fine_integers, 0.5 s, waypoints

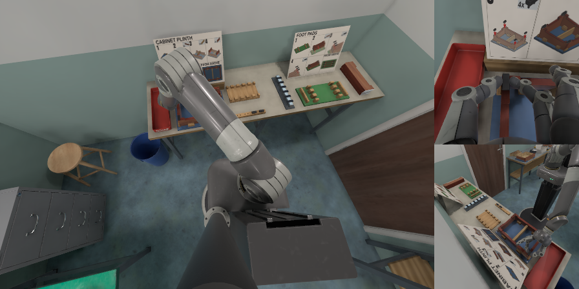R 706 398 108, 73 8 -67, 13 -99 3, 13, tips 0 -21 175, 30 94 176, 0 16 178, -30 94 176. Base. Camera -3 154 904, 37 -2 -93, -6 -100 0
70590,39816,10780,-28437,-2021,-12553,1297,0,-2065,17532,3034,9426,17646,0,1563,17784,-3034,9391,17596,0,0,0

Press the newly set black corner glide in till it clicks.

70530,40229,12578,-28489,-2004,-12400,2874,0,-2792,17541,3034,11126,16747,0,2444,17797,-3034,11091,16696,-19,1,0
